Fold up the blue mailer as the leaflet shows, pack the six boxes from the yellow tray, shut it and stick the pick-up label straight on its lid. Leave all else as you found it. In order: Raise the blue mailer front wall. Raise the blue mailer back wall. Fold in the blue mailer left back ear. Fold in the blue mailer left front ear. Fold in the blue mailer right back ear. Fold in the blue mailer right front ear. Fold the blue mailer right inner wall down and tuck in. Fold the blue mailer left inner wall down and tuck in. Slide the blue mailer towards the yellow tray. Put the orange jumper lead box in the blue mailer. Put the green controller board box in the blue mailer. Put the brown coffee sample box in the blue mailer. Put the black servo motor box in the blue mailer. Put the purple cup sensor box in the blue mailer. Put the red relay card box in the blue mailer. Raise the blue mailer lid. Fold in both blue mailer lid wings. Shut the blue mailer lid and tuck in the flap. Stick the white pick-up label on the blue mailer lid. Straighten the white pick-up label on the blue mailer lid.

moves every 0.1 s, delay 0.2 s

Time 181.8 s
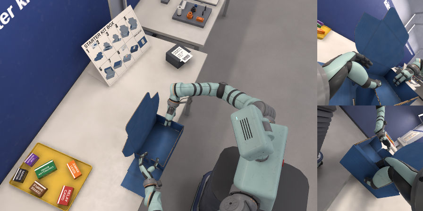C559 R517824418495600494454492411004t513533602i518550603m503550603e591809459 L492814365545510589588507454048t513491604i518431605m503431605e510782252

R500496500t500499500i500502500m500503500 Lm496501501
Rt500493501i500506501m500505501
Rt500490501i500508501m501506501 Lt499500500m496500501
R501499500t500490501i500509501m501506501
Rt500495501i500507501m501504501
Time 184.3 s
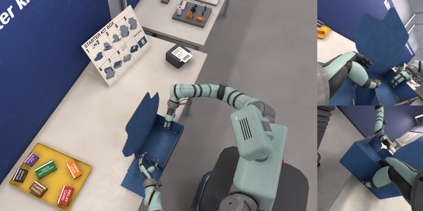C559 R517827417493599491454489412020t513527605i518560606m504560606e592811458 L492814365545510589588507454047t513490604i518431605m503430605e510782252

R501502501499500500500t502518492i500487496m500493497
R500501500 Lt498501501
R499501499t502516494i500493498m500496499
R499501498t502514495m500498500
R499502498 Lt499500500
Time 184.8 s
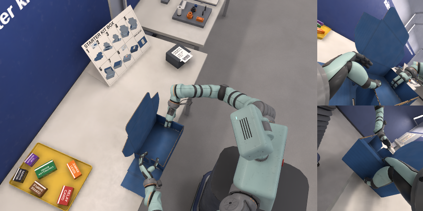C559 R517829418493599489454487412006t513533602i518551603m504553603e594813458 L492814365545510588588507454048t512491604i518431605m503430605e510782252

R499503498
R499504498
R500505498 Lt499499500
R500506498 Lm497501501
R499507498i499494498
R499507498 Lt499500499
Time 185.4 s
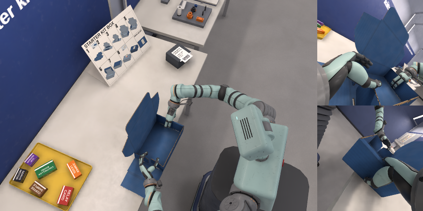C559 R517829418492599489454487412005t513534602i518551604m504552603e594813458 L492814365545510589588507454048t512491605i518431605m503430605e510782252

R499507498i499493498 Lt499500499
Lm497502499
R499507498
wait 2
R499508498 Lm497502500
R499509499
R499510499
R499511499e501509494
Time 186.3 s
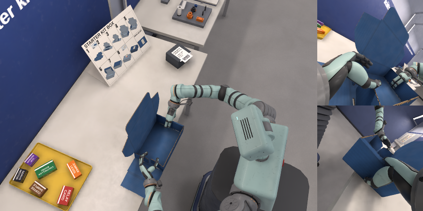C559 R517829418492599489454487412005t513534602i517551604m504552603e594813458 L492814365545510589588507454047t513490604i518431605m503430605e510782252

R499512499 Lt499501501
R499512498 Lt499502501
R499513498
hold
R500513498
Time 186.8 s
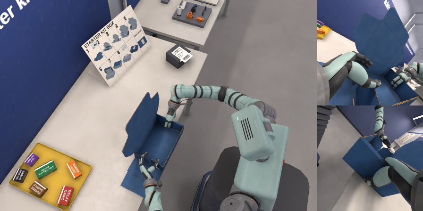C559 R517830419492599489454486412004t513534602i517551604m504552603e594814457 L492814365545510589588507454048t513491604i518431605m503430605e510782252

hold
Lt499500499m497502499
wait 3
R499512498t501510496i500495498
R499511498t500503499i500498500m500499500 Lm497502500
R499509498t500499500i500501500m500501500
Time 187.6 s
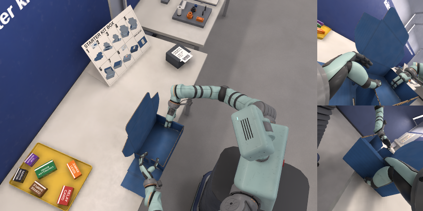C559 R518830418492599489454486412005t513534602i517551604m504552603e594814457 L492814365545510589588507454048t513491604i518431605m503431605e510782253

R499506498t500499500i500501500m500502500 Lm497501501
R499503498t500499500i500502500
R500500498i500501500
R500499499 Lm496501500
R499498499
